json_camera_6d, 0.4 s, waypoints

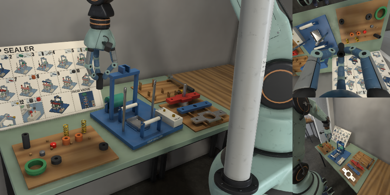R -150 -74 882, -8 90 43, -99 -12 6, 16, tips 0 -16 146, 14 8 146, -13 7 146. Base. Camera 571, 7 -90 -43
{"arm": {"position": [-0.150, -0.074, 0.882], "rotation": [-0.108, 0.417, -0.902, -0.991, -0.118, 0.064], "gripper": 0.016, "thumb": [0.000, -0.016, 0.146], "index": [0.014, 0.008, 0.146], "middle": [-0.013, 0.007, 0.146]}, "base": [0.000, 0.000, 0.000]}

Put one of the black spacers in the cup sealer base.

{"arm": {"position": [-0.067, -0.086, 0.916], "rotation": [0.017, 0.432, -0.902, -0.997, -0.059, -0.047], "gripper": 0.001, "thumb": [0.000, -0.005, 0.142], "index": [0.001, 0.001, 0.139], "middle": [-0.001, -0.001, 0.139]}, "base": [0.000, 0.000, 0.000]}
